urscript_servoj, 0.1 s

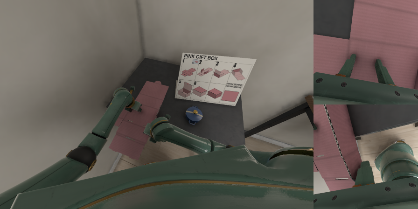R joints 13 16 -57 118 48 -116 131, 298 -27 885, 25 15 -96, -49 -83 -26, 0. L joints 30 2 -34 78 47 -97 28, 501 52 867, 25 -18 -95, -57 -82 0, 50. Torso joints 436. Base. Camera 106 -13 1461, 56 -11 -82, -19 -98 0
servoj([0.2269, 0.2758, -0.9882, 2.0539, 0.8351, -2.0241, 2.2860]) # right
rq_move(255) # right
servoj([0.5193, 0.0429, -0.5944, 1.3627, 0.8148, -1.6960, 0.4806]) # left
rq_move(140) # left
set_torso([0.436])
set_base([0.000, 0.000, 0.0000])

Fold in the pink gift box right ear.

servoj([0.2327, 0.2768, -0.9821, 2.0480, 0.8398, -2.0190, 2.2789]) # right
servoj([0.5170, 0.0422, -0.6000, 1.3461, 0.8075, -1.6816, 0.4753]) # left
rq_move(139) # left
